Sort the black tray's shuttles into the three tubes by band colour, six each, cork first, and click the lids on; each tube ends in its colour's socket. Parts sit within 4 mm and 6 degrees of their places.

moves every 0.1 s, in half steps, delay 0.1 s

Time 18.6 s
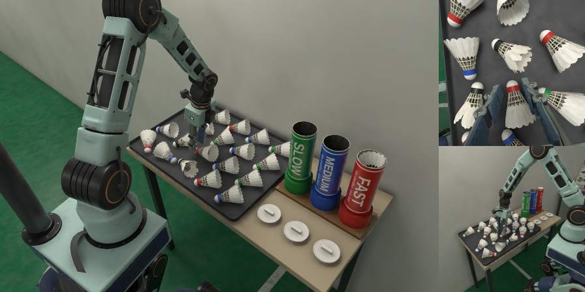C540 R469696484482598511553500585040e455558430

R500534498
R500524500
R500514500
R500506502
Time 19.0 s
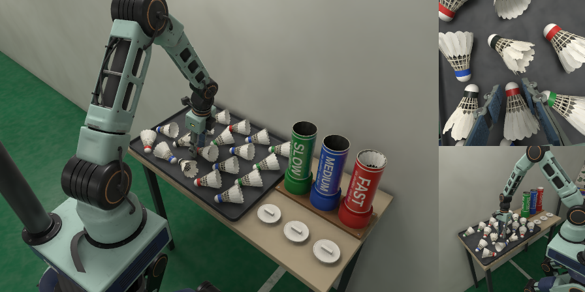C540 R469702483482598511553500585040e457561432

R500502500
hold
R500500500500500500481
hold
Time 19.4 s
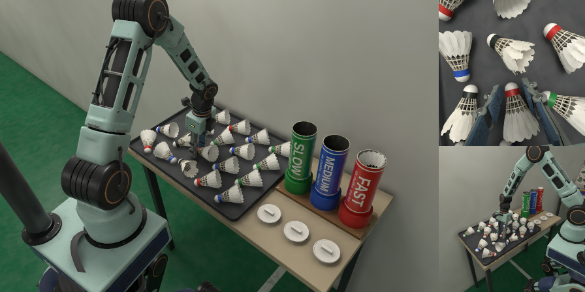C540 R470702483483598511553500585039e457561432

hold
hold
hold
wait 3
R500494500
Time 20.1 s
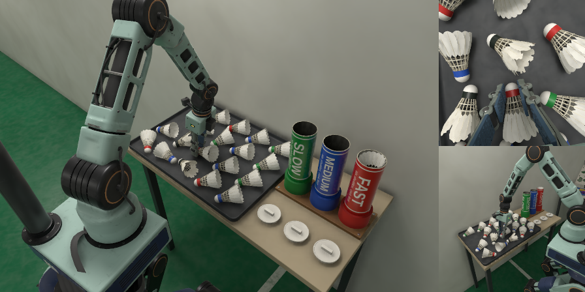C540 R469702483482598511553500585025e457561433

R500486500
R500476500
R500464500
R500450500
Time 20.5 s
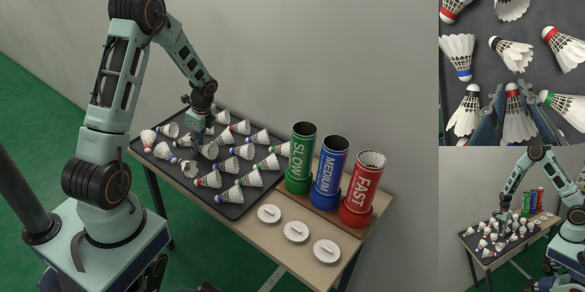C540 R469697483483598511553500585025e455558430

R500438498
R504424496
R510414495498500498500
R521410488495498492500
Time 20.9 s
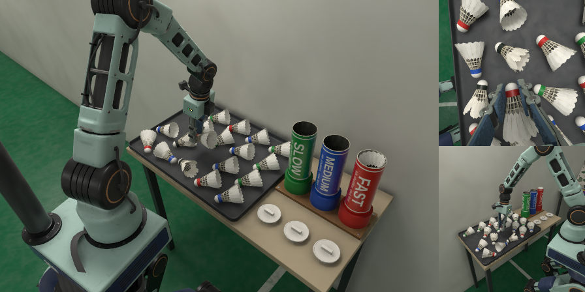C540 R471681483483598511553499585025e449551422

R532406481493496487500
R541412471489496483500
R549416466490496479500
R558422461488496477500
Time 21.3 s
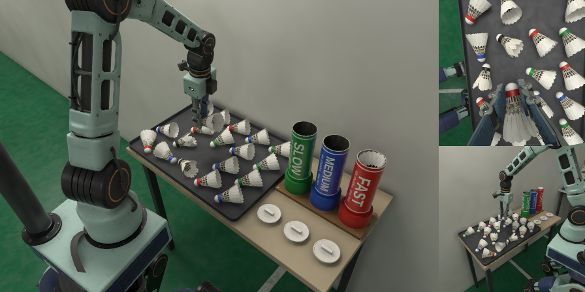C540 R479662477495600506550498586025e442544411

R564430455488496477500
R570436454486496475500
R574438450486494471500
R577446448484494471500
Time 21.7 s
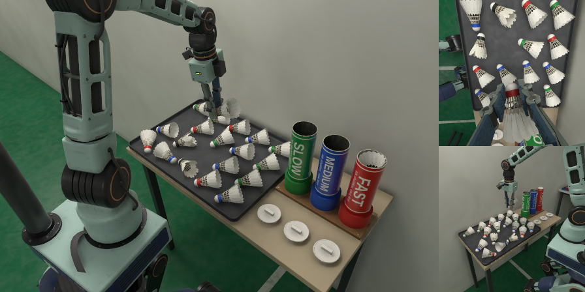C540 R493647467514599497547496588025e439541403

R581452447485494469500
R585458445485494469500
R585462443485494469500
R585468443485494467500
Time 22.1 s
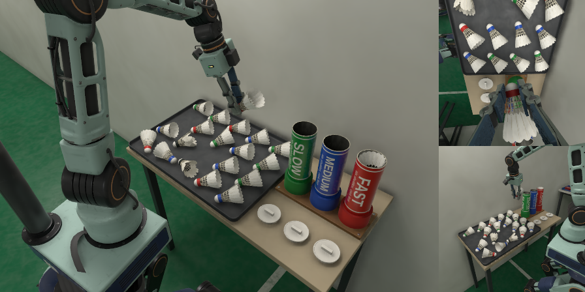C540 R511637455535593488542496591025e438539398

R585472441485494467500
R585476443485494467500
R587478441485494467500
R587482441487494469500
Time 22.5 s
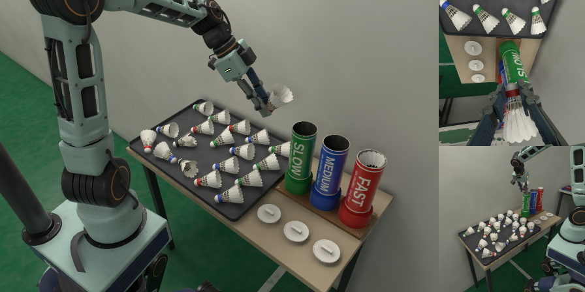C540 R530632443557580480537496593025e438539396

R587486443486494471500
R589490441486494471500
R587492443488494471500
R587496441488494473500
